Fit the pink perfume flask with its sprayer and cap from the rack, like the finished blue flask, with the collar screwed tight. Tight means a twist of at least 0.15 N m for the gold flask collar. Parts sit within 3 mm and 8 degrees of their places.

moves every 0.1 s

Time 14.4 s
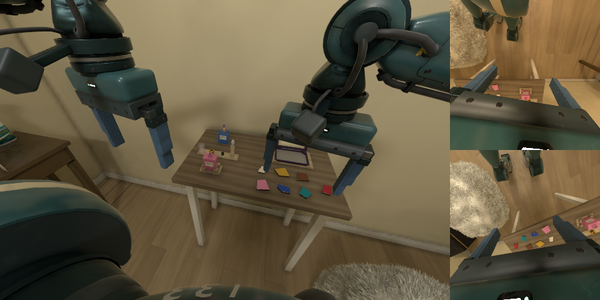C537 R536559303498600502410497544110e597520268 L463544307497600501412497548110e392497285

hold
B504501500
B513505500
B525510500
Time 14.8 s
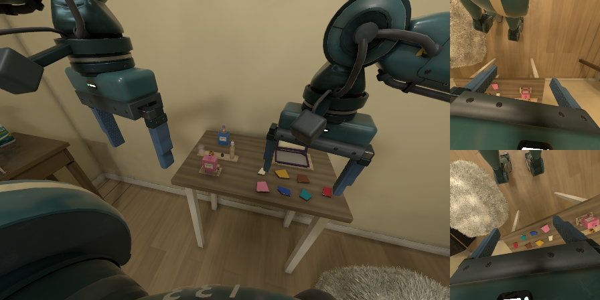C537 R537557301498600502410497543110e598518266 L464542305497600502412497547110e393495282

B538514500
B548517500
B554519500
B557521500
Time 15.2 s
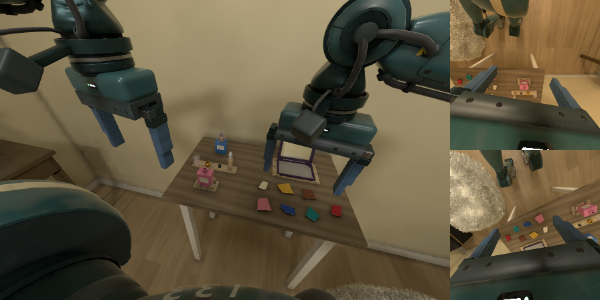C537 R537557307497600502409497542110e598518270 L464542310497600501411497546110e393495283

B557521500
B554520500
B549518500
B541515500
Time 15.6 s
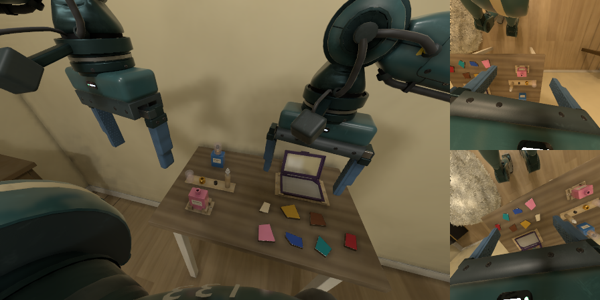C537 R534556304497600501409497542110e596517268 L461542307497600501411497546110e391495280

B530511500
B517506500
hold
hold
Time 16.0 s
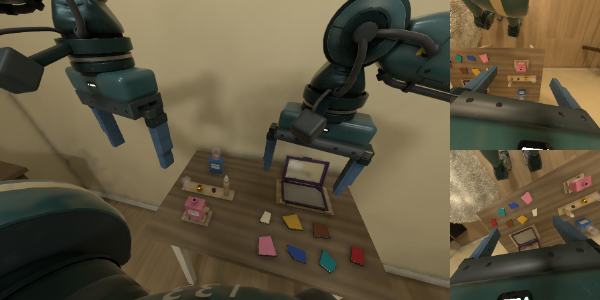C538 R537555299497600501410497544110e598516264 L464540303497600501412497548110e394493281

hold
hold
hold
hold
hold
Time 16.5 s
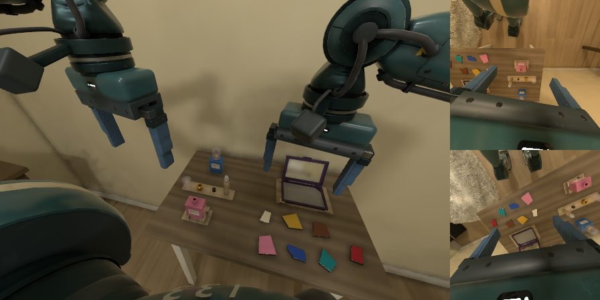C537 R537556298498600502410497543110e598517264 L464542301497600501412497547110e394494278

R500501500 L500501500
R500506500e500506500 L500506500e500506500
R500515500e500515500 L500515500e500515500
R500522500e500521500 L500522500e500521500
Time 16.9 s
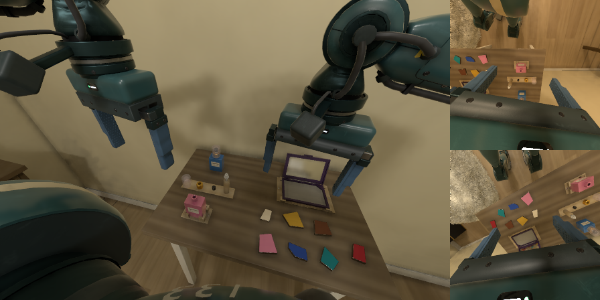C537 R535554302498600502410497543110e597514268 L462539306497600501412497547110e392490283

R500525500e501523500 L500525500e499523501
R500524500e501523500 L500524500e499522501
R500522500e500522500 L500522500e500521501
R500519500e500520500 L500519500e500520500
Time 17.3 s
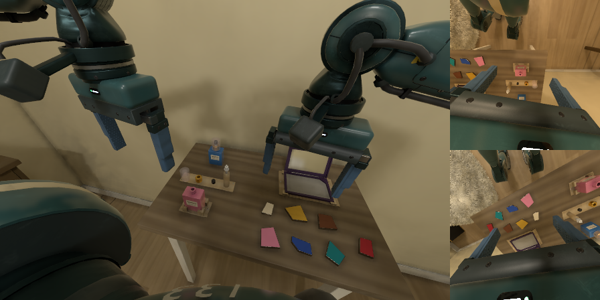C537 R537562297497600502410497543110e598521263 L464548301497600501412497547110e393498279

R500514500e499517500 L500513500e501518498
L500505500
L500501500
hold
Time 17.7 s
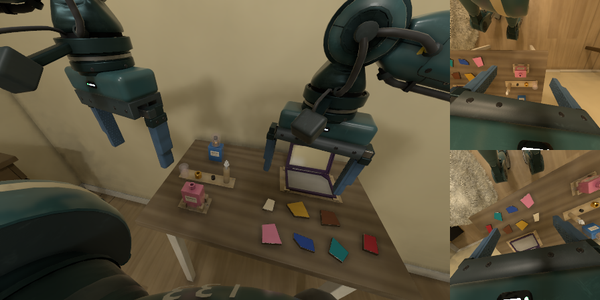C537 R540555301498600502410497543110e602516266 L468540304497600501412497547110e397493282

hold
hold
L502502502500497500500
L504503505500494500494
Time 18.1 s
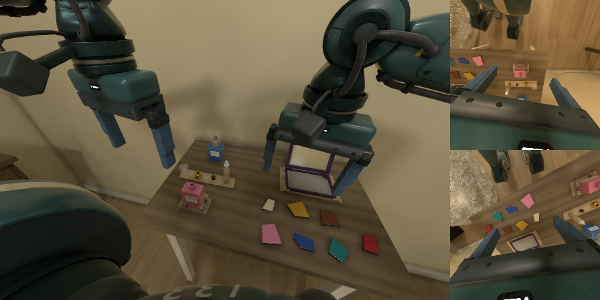C537 R540555301498600502410497543110e602516266 L468541305497600501410497544110e397493282

L506506508500492500500
L508508510500489500488
L510511513500485500500
L511512515500483500494
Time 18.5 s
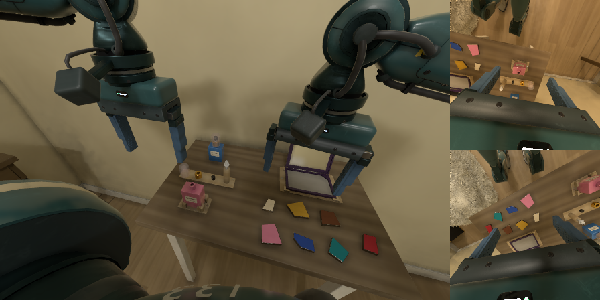C537 R540555301498600502410497543110e602516266 L472545310497600500404497526093e402488283

L512512515500482500500e516490509
L513512515501482500494e514494515
L513513516501482499500e513497518
L513513517500482499494e513499519
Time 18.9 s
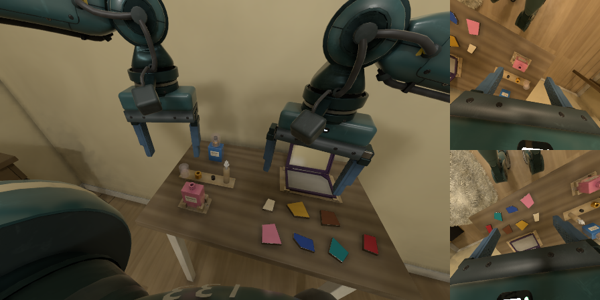C537 R540555301498600502410497543110e602516266 L478550317497600499400497499081e409485289

L513512516500482500500e513500519
L513512515500482500494e513501519
L513512514500482499500e512502518
L513513514501483500494e513502518
